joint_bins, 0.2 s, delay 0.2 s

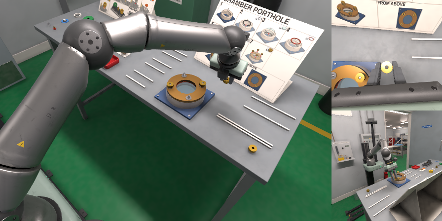R joints -12 55 -48 64 57 57 134, 773 -120 116, 43 5 -90, 11 -99 0, 25. Torso joints 506. Base. Camera 174 -328 621, 50 41 -76, 66 -75 2

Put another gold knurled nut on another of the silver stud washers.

111 107 127 166 126 113 114 27 128 128 128 128
